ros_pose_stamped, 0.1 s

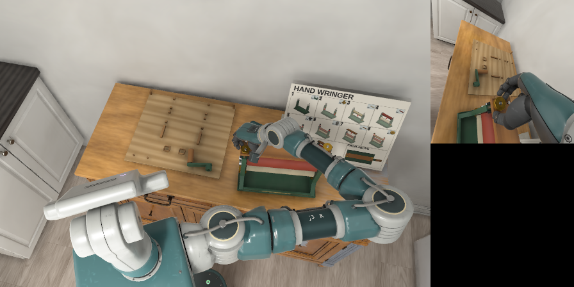R 373 -349 260, -2 0 -100, 85 52 -2, 32, tips 15 23 124, 24 70 125, 6 70 125, -10 39 65, -21 39 59. Base. Camera -107 -113 1256, 47 -13 -88, -30 -95 -2
pose: {position: {x: 0.3732, y: -0.3493, z: 0.2595}, orientation: {x: -0.490, y: -0.871, z: 0.005, w: 0.008}}
gripper: {position: 0.0324}
thumb: {thumb_x: 0.0145, thumb_y: 0.0230, thumb_z: 0.1242}
index: {index_x: 0.0242, index_y: 0.0703, index_z: 0.1251}
middle: {middle_x: 0.0064, middle_y: 0.0705, middle_z: 0.1253}
ring: {ring_x: -0.0096, ring_y: 0.0394, ring_z: 0.0648}
little: {little_x: -0.0215, little_y: 0.0391, little_z: 0.0593}
base: {forward: 0.0000, left: 0.0000, turn_left: 0.000}

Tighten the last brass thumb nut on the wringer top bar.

pose: {position: {x: 0.3738, y: -0.3485, z: 0.2598}, orientation: {x: -0.317, y: -0.949, z: 0.000, w: 0.010}}
gripper: {position: 0.0319}
thumb: {thumb_x: 0.0144, thumb_y: 0.0237, thumb_z: 0.1242}
index: {index_x: 0.0241, index_y: 0.0703, index_z: 0.1251}
middle: {middle_x: 0.0064, middle_y: 0.0705, middle_z: 0.1252}
ring: {ring_x: -0.0096, ring_y: 0.0403, ring_z: 0.0655}
little: {little_x: -0.0213, little_y: 0.0391, little_z: 0.0593}
